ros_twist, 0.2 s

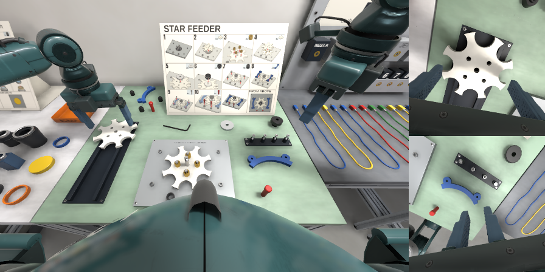R 358 -234 166, 2 2 -100, 70 -71 0, 25. L 437 295 62, 0 0 -100, 10 -100 0, 110. Base. Head 0 49. Camera 107 0 375, 66 0 -75, 0 -100 0

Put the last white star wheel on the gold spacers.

right_twist: {linear: {x: 0.036, y: -0.184, z: 0.037}, angular: {x: 0.00, y: 0.02, z: -0.64}}
right_gripper: {position: 0.025}
left_twist: {linear: {x: 0.000, y: 0.000, z: 0.000}, angular: {x: 0.00, y: 0.00, z: 0.00}}
left_gripper: {position: 0.110}
cmd_vel: {linear: {x: 0.000, y: 0.000}, angular: {z: 0.00}}
head: {pan: 0.00, tilt: 0.00}
